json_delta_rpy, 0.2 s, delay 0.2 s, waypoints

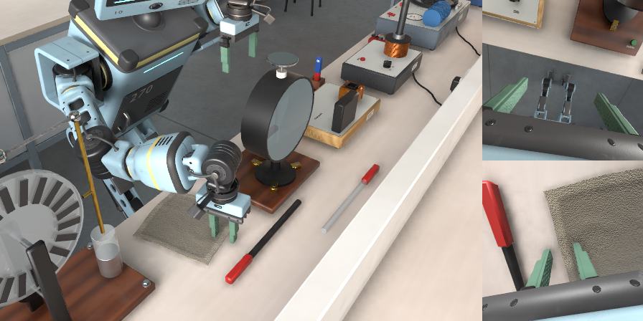R 660 -335 15, 1 1 -100, -98 -19 -1, 35. L 430 36 241, 0 0 -100, 0 -100 0, 110. Camera 1143 -936 820, -47 64 -61, 81 59 1

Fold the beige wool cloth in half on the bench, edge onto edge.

{"right": {"position": {"x": -6.0, "y": -1.9, "z": -4.0}, "rotation": {"roll": 0.1, "pitch": 0.5, "yaw": -0.2}, "grip": 0.23}, "left": {"position": {"x": 0.5, "y": -0.3, "z": -0.1}}}
